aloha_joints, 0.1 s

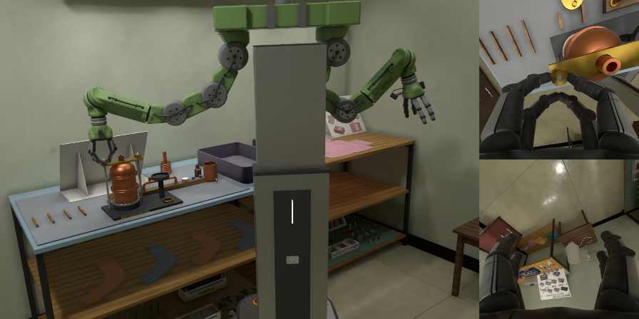R joints 87 -34 79 91 113 157 22, 104 -568 1134, 3 -34 -94, 100 8 0, 126, tips 18 -74 147, 18 74 147, -18 74 147, -18 -74 147. L joints 97 29 27 54 124 142 135, 12 735 1018, 0 0 -100, 30 -95 0, 21, tips 19 18 146, 18 -19 146, -18 -5 145, -18 4 146. Torso joints 823. Base. Camera -1645 190 1454, 96 0 -26, -1 -100 -4
[1.694, 0.512, 0.469, 0.942, 2.164, 2.486, 2.349, 0.16, 0.019, 0.018, 0.146, 0.018, -0.019, 0.146, -0.018, -0.005, 0.145, -0.018, 0.004, 0.146, 1.512, -0.602, 1.380, 1.592, 1.975, 2.733, 0.376, 1.00, 0.018, -0.074, 0.147, 0.018, 0.074, 0.147, -0.018, 0.074, 0.147, -0.018, -0.074, 0.147, 0.823, 0.000, 0.000, 0.000]

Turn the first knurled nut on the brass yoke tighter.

[1.698, 0.521, 0.482, 0.910, 2.187, 2.468, 2.187, 0.04, 0.019, 0.001, 0.139, 0.018, 0.005, 0.136, -0.018, 0.017, 0.132, -0.018, -0.020, 0.132, 1.513, -0.601, 1.379, 1.592, 1.976, 2.732, 0.376, 1.00, 0.018, -0.074, 0.147, 0.018, 0.074, 0.147, -0.018, 0.074, 0.147, -0.018, -0.074, 0.147, 0.823, 0.000, 0.000, 0.000]
